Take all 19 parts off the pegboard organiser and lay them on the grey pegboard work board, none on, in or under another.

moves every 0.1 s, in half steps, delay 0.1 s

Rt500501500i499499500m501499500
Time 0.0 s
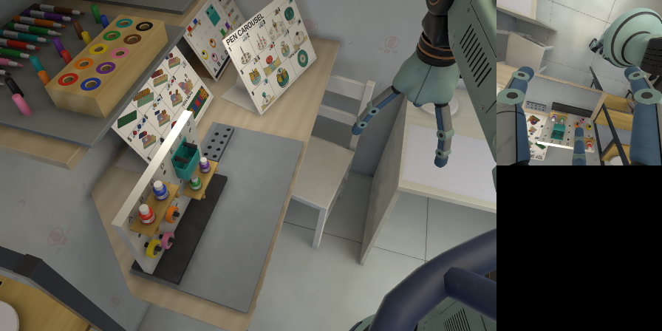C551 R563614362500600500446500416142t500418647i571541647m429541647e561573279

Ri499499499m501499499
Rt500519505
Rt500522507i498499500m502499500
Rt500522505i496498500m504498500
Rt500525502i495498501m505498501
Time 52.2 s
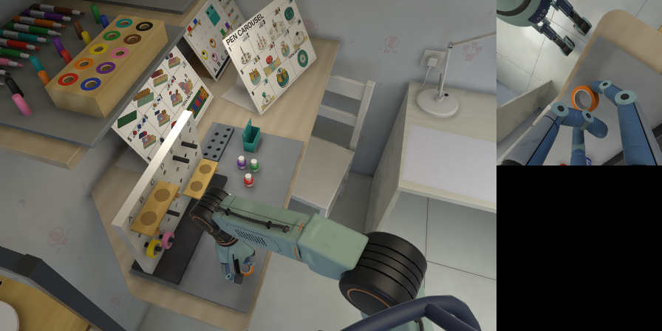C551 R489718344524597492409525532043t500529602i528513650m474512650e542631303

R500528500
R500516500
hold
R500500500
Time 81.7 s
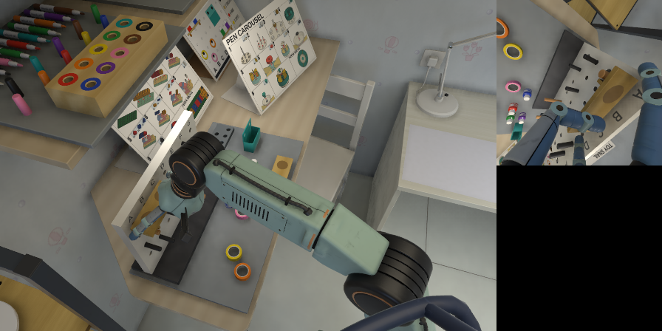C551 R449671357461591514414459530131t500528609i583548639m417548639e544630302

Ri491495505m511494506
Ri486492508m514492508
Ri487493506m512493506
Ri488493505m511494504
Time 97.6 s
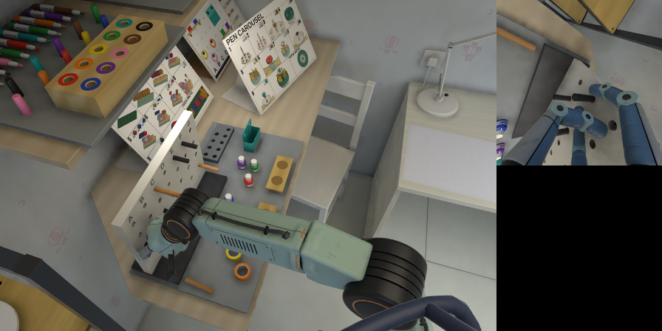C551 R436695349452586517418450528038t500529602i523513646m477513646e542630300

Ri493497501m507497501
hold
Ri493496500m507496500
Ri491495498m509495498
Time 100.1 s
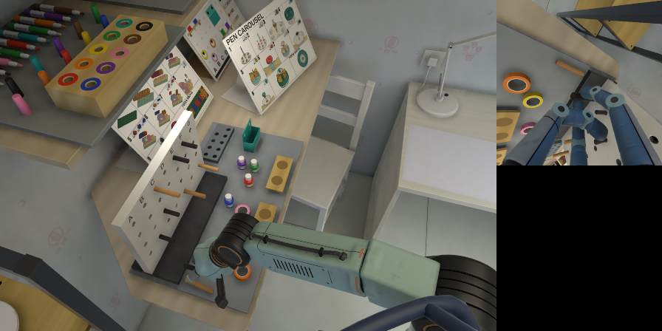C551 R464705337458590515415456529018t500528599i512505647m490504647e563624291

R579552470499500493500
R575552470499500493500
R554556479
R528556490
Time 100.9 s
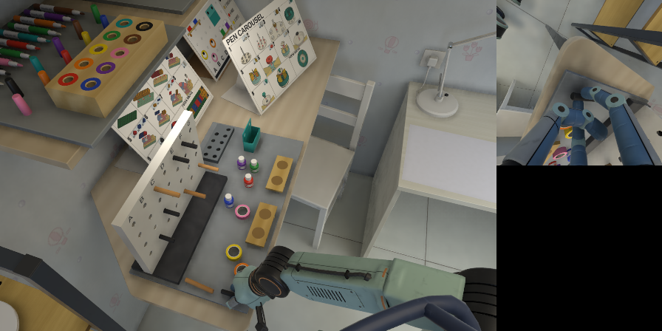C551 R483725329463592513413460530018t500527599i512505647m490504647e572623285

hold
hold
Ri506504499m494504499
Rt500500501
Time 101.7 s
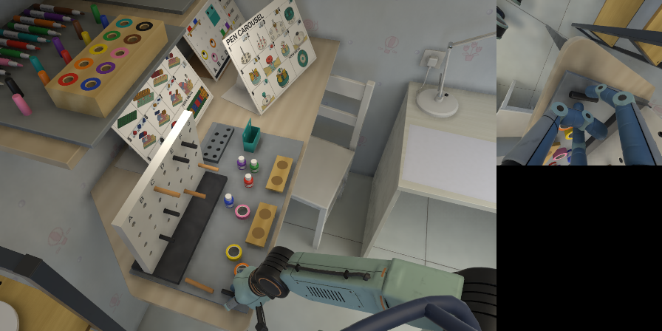C551 R483725329463592513413460530029t500528600i519509645m483508645e571623286

Ri503503501
hold
Ri500501500
Rm500501500
hold
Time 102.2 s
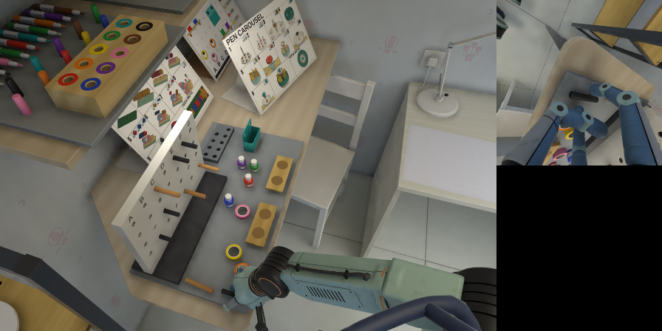C551 R483725329463592513413460530038t500529602i523513647m477513647e571623286

hold
R500480500
R499458502
R497436507
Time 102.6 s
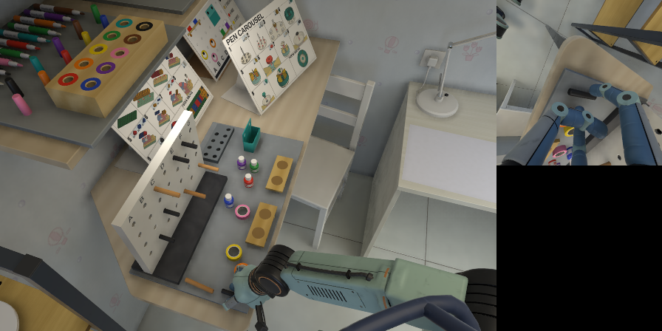C551 R483722329463592513413460530038t500529602i523513647m477513647e572623285

R492420518499500502500
R486416533501500503500
R481414546503500503500
R476416553502500505500
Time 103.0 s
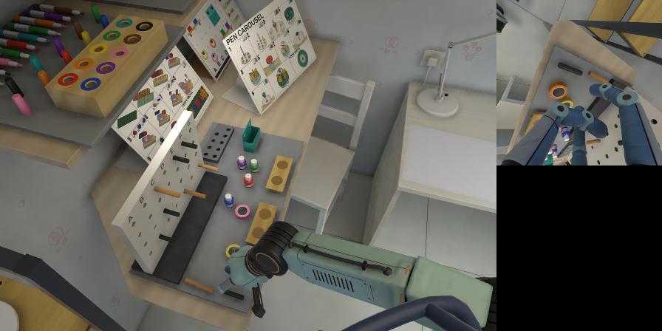C551 R481705335461591514414459530038t500529602i523513647m477513647e576623282

R471420553502500505500
R464426555502500505500
R457426558502500505500
R453432556502500505500
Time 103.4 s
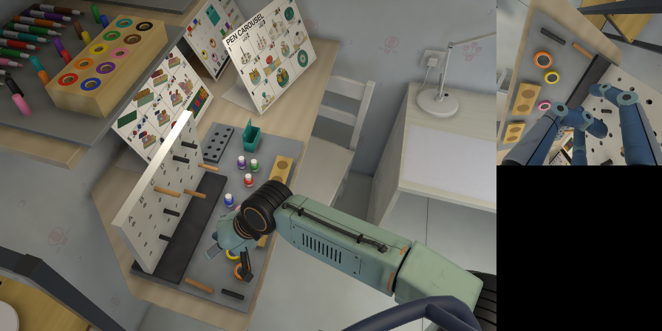C551 R474687347458589515415455529038t500529602i523513647m477513647e570623284

R447434556502500505500
R442434556502502505500
R440440555502500505500
R438440555502500505500
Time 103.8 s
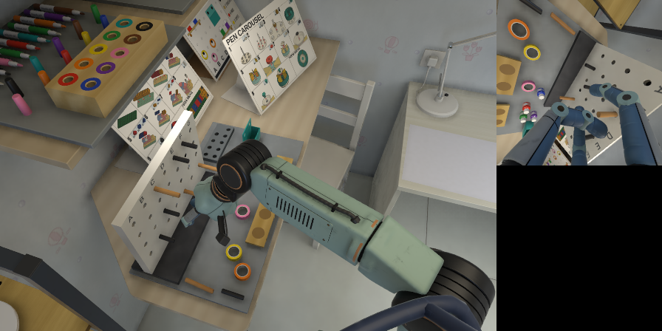C551 R463672359455588516417452529038t500529602i523513647m477513647e558625292

R437450552
R444486542500500504500
R450520531
R464532518
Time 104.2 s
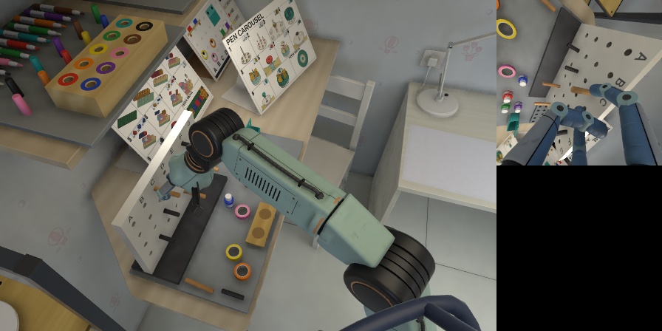C551 R450665370453587516418450528038t500529602i523513647m477513647e545630304

R477530508
R490518502
hold
hold
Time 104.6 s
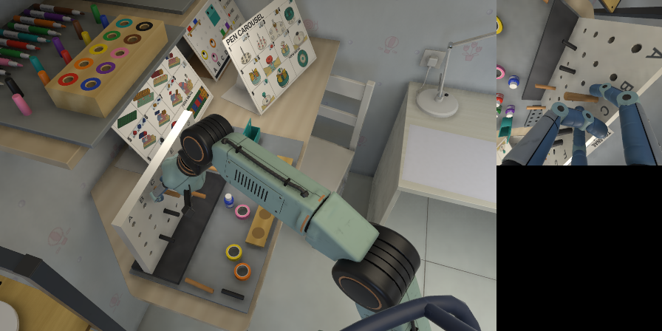C551 R446670372453587516418450528038t500529602i523513647m477513647e541632307

Ri492496500m507496501
R500502500i493496501
Ri493496500m507496500
Ri491495498m509495498
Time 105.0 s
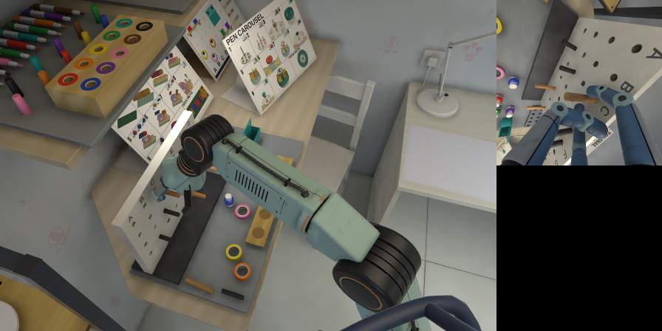C551 R446670372452586516418450528030t500529602i518510647m482510648e541632307

Ri490494497m510494497
Ri491495497m510494497
Ri491495497m510494496
Ri490496497m511495496
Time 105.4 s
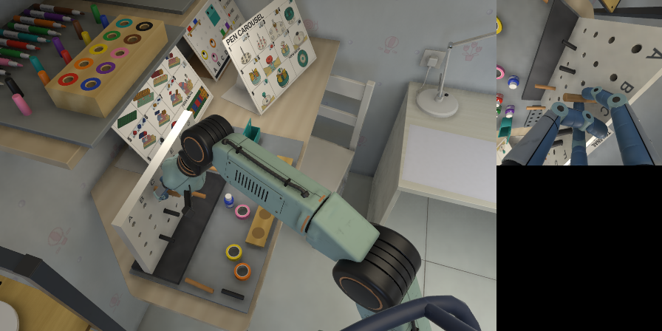C551 R446670372452586516418450528021t500529602i512506646m489506646e541632307

Ri489496496
Rt500500499i489497496
hold
Rt500499499m510497495
hold
R500496500
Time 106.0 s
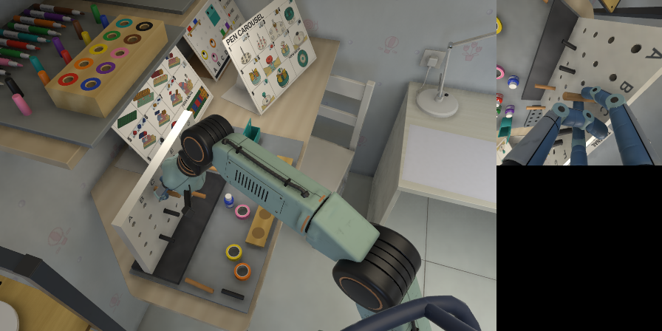C551 R446670372452586516418450528019t500528601i512505647m489505647e541632307

R502492501
R515494495
R532498490
R552502485
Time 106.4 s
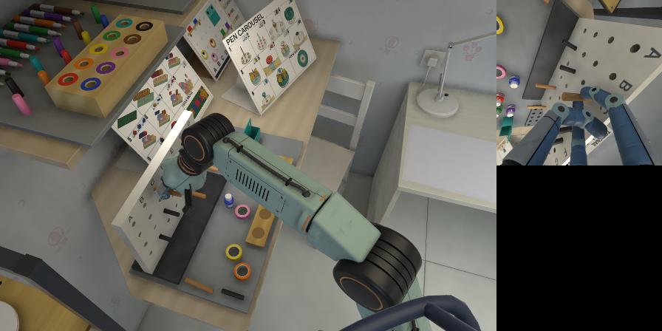C551 R447669371452586516418450528018t500528601i512504647m489504647e542631306

R560512486
R556544500500500496500
R550578516499500493500
R539594525497500492500
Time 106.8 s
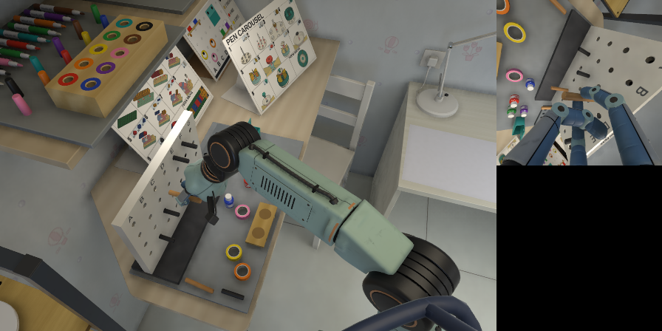C551 R459674369453587516418450528018t500528601i512504647m489503647e551627299

R538598529497502492500
R538598529499502493500
R538598529499500493500
R536600528499500491500
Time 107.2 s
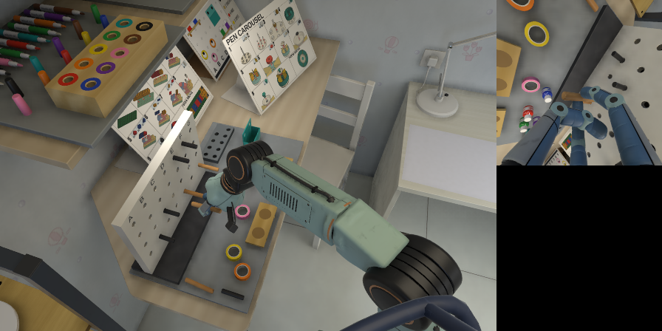C551 R468695375458589515416455530018t500528601i512504647m489503647e551627301

R535596525499500493500
R525586517498500495500
R515576511
R505554504
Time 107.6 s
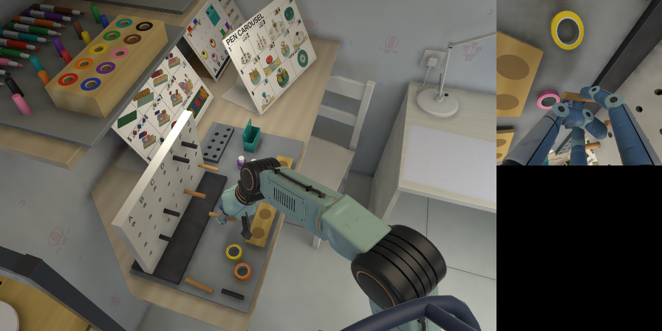C551 R476716380462592513414460530018t500528601i512504647m489503647e547630306

R502536501
R500518500501500498500
R500504500
hold
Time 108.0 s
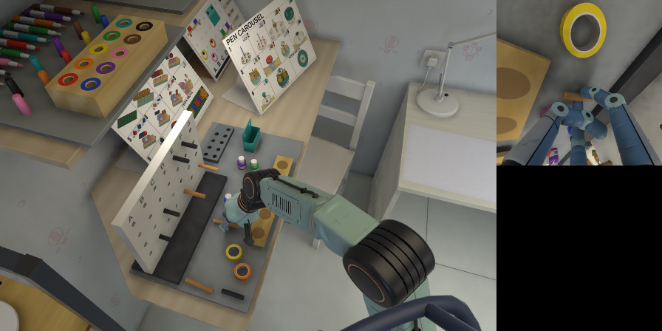C551 R476725381463592513413460530018t500528601i512504647m489503647e545631309

hold
Rt500501501i506504500m494504500
Rt500500498
hold
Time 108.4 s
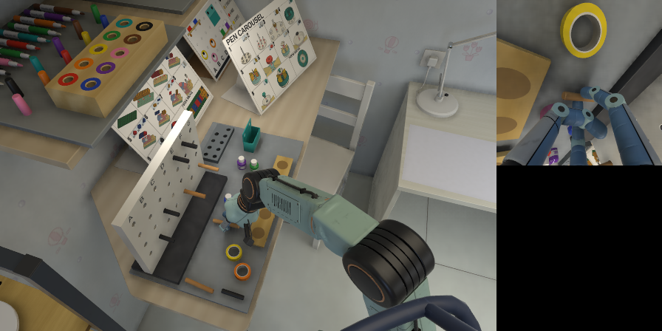C551 R476725380463592513413461530019t500528601i513504647m489504647e545631309

Ri506504499m494504499
Ri506505500m494505500
Ri506505500m493506501
Rt500500501i504504500m495504501
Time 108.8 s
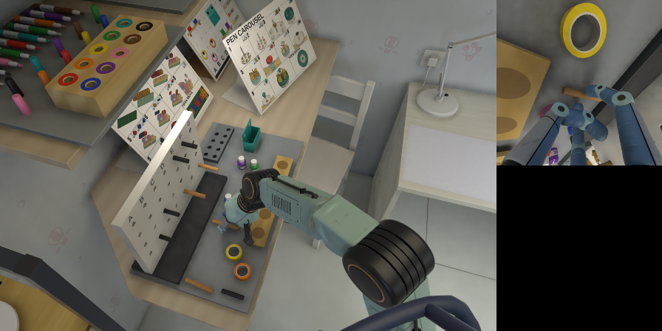C551 R476725380463592513413461530030t500528599i520509646m482509646e545631309

Rt500500502
Ri500501500m499501500
Rt500501502
Rt500501502
hold
R500496500
R500478500
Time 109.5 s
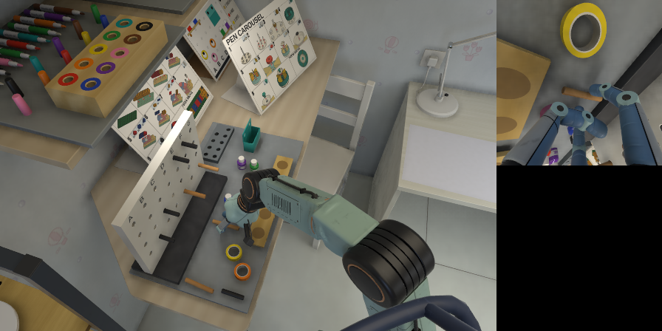C551 R476725380463592513413461530038t500529602i523513647m477513647e545631309

R498454504
R492430514500500504500
R486408524501500507500
R483400530501500507500
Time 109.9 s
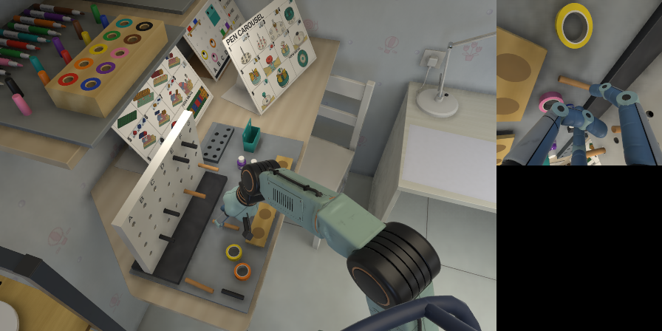C551 R476716382462591513414459530038t500529603i523513647m477513647e547630307

R482402534503500508500
R480400537503500508500
R479400539503500508500
R477404540502500510500
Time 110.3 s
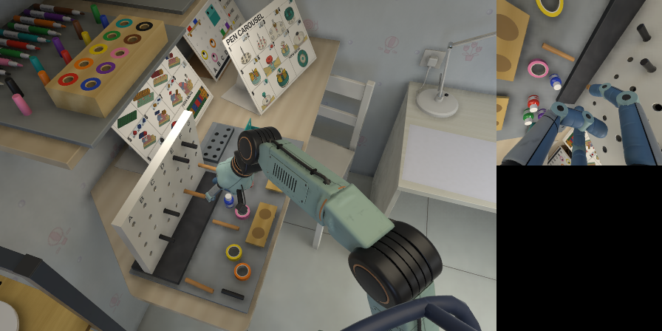C551 R472693389457589515416454529038t500529602i523513647m477513647e547630308

R473404543504500512500
R473410549504500512500
R468420552504500512500
R460456549504500510500
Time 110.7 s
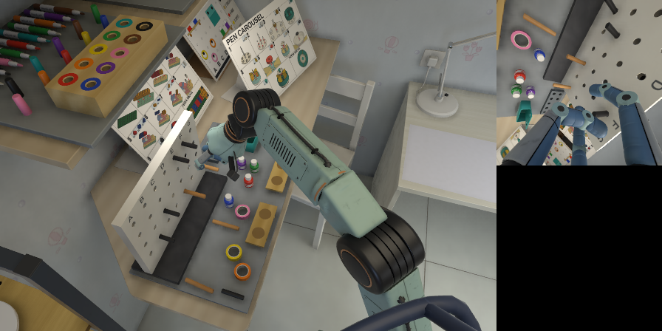C551 R466672398450585517420447528038t500529602i523513647m477513647e543634316

R456498538503500508500
R461520525
R473526513
R488518504
